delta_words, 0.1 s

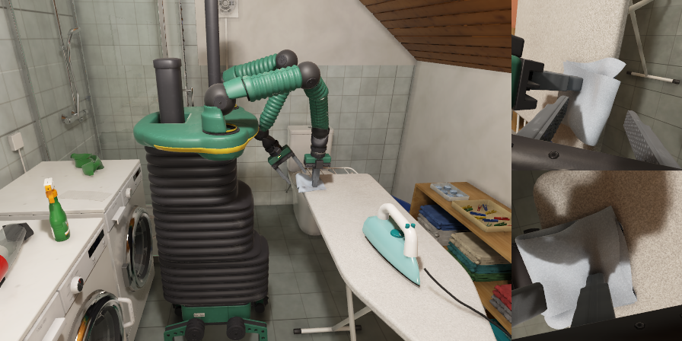R 274 629 1369, -1 100 7, 100 0 8, 0. L 188 595 1386, 63 78 -2, -78 63 -1, 78. Base. Camera 1524, 0 38 92, 100 0 0

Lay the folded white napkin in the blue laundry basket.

R right 1 down 2 away 1 tipnear 1 L left 2 down 14 near 8 tipaway 1 cw 1 tipright 4 B500500500
